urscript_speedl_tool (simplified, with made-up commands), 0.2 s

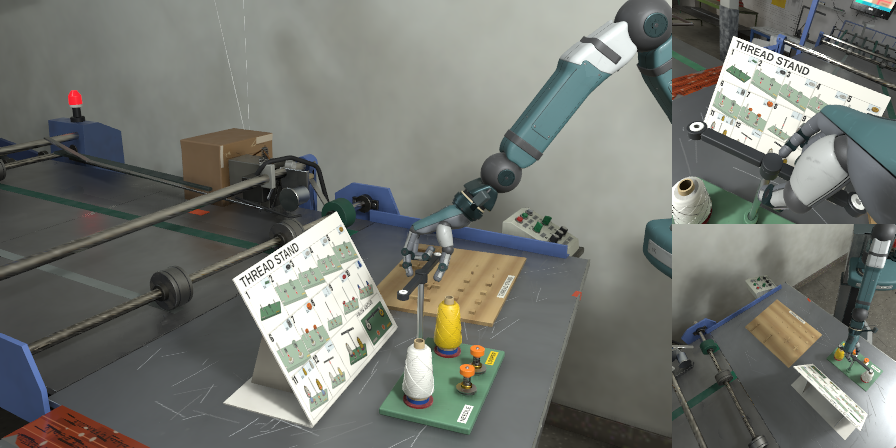R 158 528 1261, -18 91 -37, -90 0 44, 25, tips 15 19 125, 15 74 125, 6 43 74. Base. Camera 757, -1 32 95, 100 2 0

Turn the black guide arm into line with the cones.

speedl(in_tool([0.010, 0.000, -0.022, 0.00, 0.00, 0.00]), a=5)
rq_move(188)
set_thumb([0.000, 0.000, 0.000])
set_index([0.000, 0.000, 0.000])
set_middle([0.000, 0.000, 0.000])
set_base([0.000, 0.000, 0.00])
